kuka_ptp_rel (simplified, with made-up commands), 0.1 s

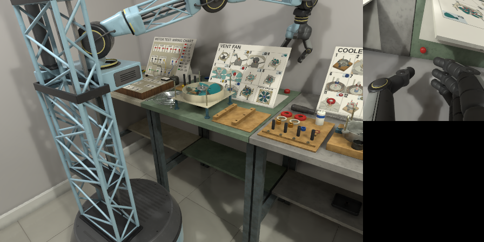R joints 45 70 21 33 -11 76 -130, 821 -571 997, 12 9 -99, -8 99 8, 40, tips 0 -33 176, 30 31 178, 0 31 178, -30 31 178. Torso joints 556. Camera -541 -923 1322, 68 58 -45, 61 -79 -8

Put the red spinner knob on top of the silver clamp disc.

PTP_REL {A1 0.11, A2 1.06, A3 0.06, A4 -0.22, A5 -0.15, A6 -1.07, A7 -1.11}
GRIP(40.6)
